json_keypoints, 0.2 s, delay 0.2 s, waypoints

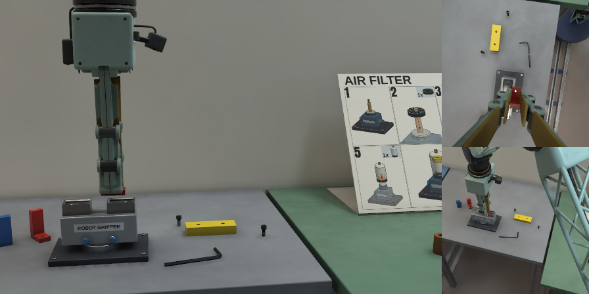R 642 -552 133, 1 1 -100, 3 100 1, 19. Camera 597 257 336, -15 -97 -20, -99 15 0
{"arm": {"points": [641.7, -553.2, 252.7, 641.7, -571.8, 132.6, 643.0, -532.5, 132.9]}}

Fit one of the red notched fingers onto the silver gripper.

{"arm": {"points": [632.5, -575.8, 242.7, 632.2, -586.0, 122.7, 632.7, -566.0, 122.7]}}
